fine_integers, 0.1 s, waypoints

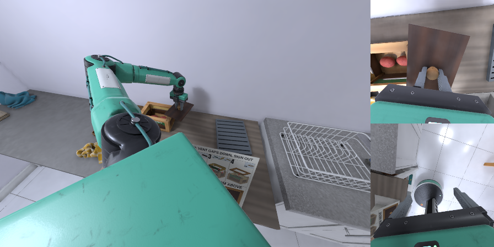R 430 -330 293, 0 0 -100, -34 -94 0, 110. L 410 652 178, -1 -1 -100, 49 -87 0, 29. Base. Head 58 48. Camera 96 68 751, 35 57 -75, 85 -53 0
42962,-32999,29255,-30951,5379,20,11000,40990,65200,17775,30368,7868,-174,2883,0,0,0,10123,8394

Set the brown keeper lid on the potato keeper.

42961,-32996,29257,-30944,5378,16,11000,40265,65758,17829,30627,6796,-187,18,-2,-3,5,10105,8394
